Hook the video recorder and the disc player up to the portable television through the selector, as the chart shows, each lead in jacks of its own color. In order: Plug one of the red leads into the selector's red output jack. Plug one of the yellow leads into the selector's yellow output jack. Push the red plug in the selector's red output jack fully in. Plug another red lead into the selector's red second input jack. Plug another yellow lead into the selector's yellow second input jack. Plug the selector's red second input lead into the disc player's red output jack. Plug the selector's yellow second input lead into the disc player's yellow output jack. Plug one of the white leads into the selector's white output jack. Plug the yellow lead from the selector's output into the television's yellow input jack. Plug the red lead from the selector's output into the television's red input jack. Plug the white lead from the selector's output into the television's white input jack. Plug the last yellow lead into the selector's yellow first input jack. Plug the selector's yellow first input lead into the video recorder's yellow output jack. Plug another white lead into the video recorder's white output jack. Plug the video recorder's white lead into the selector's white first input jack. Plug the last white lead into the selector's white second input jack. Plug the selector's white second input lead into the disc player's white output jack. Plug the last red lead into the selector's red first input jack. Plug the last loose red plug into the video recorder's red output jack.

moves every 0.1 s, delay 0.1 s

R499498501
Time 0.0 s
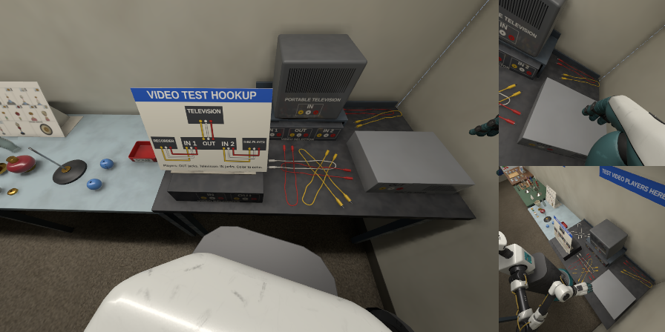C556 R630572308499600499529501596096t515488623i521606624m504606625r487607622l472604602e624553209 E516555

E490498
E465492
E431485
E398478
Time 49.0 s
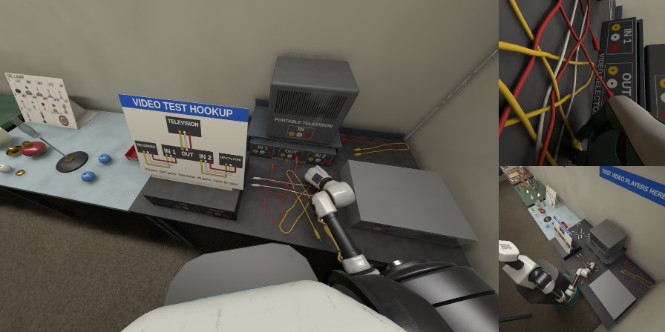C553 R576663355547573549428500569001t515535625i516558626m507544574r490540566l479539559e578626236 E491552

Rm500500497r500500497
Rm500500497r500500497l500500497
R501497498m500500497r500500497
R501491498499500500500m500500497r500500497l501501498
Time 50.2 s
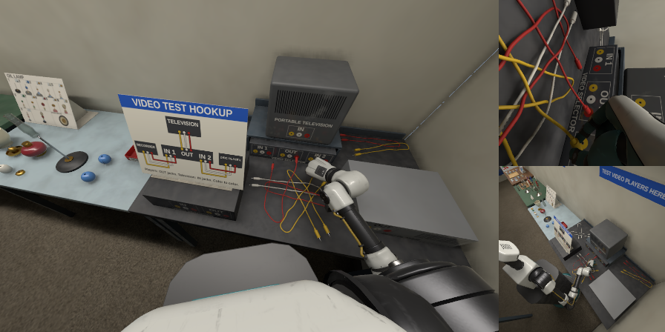C553 R571649356535574558414500551001t515535624i516558626m507544565r490542558l478541552e591619239 E491552

R485491506500482500500t501511497i502489496r500501498l501500499
R483492507500482500500t501512496i502488496m500501499
R477493508500484500500t501514495i502487495m500500499
R472494509499487500500r500500499
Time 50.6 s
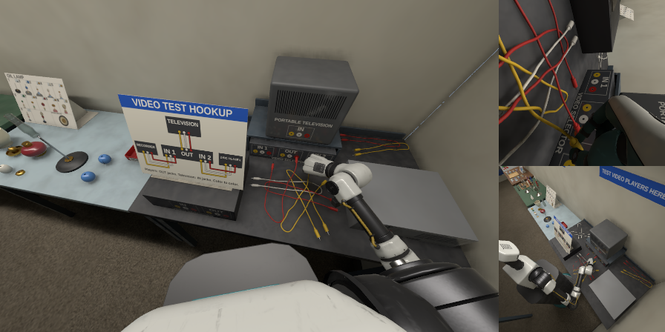C553 R564646359520573565404501529001t515535624i516557626m507545564r490543557l479541551e596615244 E491552

R469496510499491501500l500501500
R469499510500495501500t502513496
R469502510t501509497i501491497m500500499
R468503510t501505498i501494498
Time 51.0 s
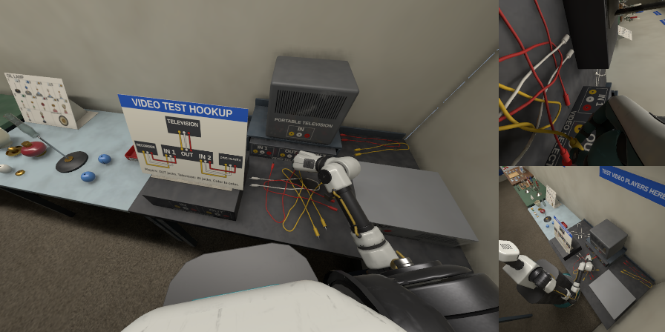C553 R552646363512573567402500518001t515535624i516557625m507545563r490543556l478542551e586621251 E491552

R470504511t501506498m500500501r500500501l500499501
R471506512m500499502
R479511513i501495498m500499502r500499502l501499502
R486514513
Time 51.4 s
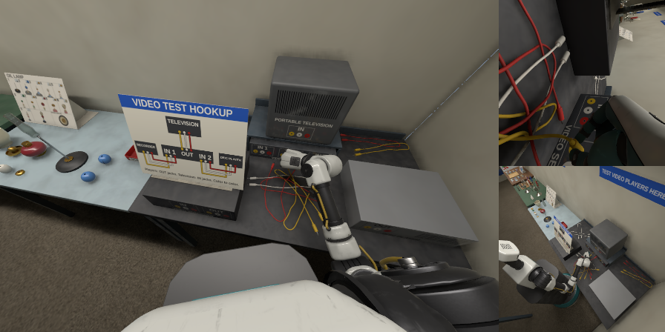C553 R541648368512573567402500518002t515534624i516557625m507544564r490543557l478541552e567629256 E491552

R493513510
R496510507
R497505503
R498501501
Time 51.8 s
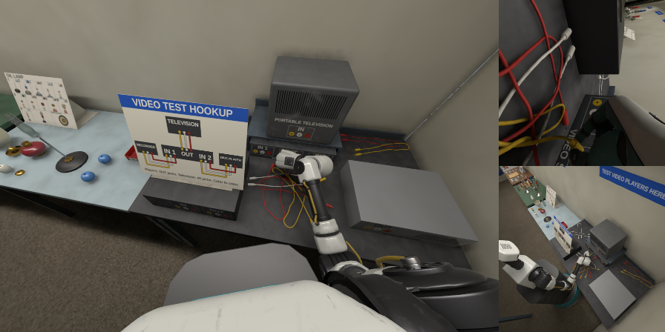C553 R539654371512574567402500518002t515534624i516557625m507544565r490542559l479541553e560630259 E491552

hold
hold
hold
hold
